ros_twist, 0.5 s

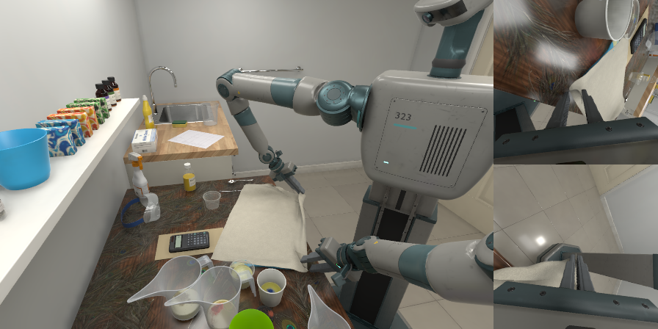R -139 -399 820, -33 58 -74, 6 80 60, 5. L 257 -200 828, -22 -63 -74, 13 -77 62, 31. Camera 862 -37 1508, -73 -50 -46, -56 83 0

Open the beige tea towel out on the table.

right_twist: {linear: {x: -0.003, y: 0.020, z: -0.002}, angular: {x: 0.00, y: 0.00, z: 0.00}}
right_gripper: {position: 0.000}
left_twist: {linear: {x: 0.028, y: 0.082, z: 0.088}, angular: {x: 0.00, y: 0.00, z: 0.01}}
left_gripper: {position: 0.040}
